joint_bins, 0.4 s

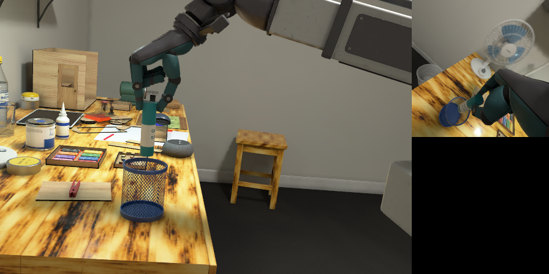R joints -69 101 77 17 -68 -29, 220 621 960, 0 0 -100, -11 99 0, 4, tips 15 29 121, 16 64 122, 7 32 71, -8 28 65, -17 31 56. Torso joints 551. Camera -513 596 1082, 97 -11 -23, -9 -99 11

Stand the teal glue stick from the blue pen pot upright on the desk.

131 128 132 130 127 125 0 128 128 128 128 128 128 128 128 128 128 128 128 128 128 128 128
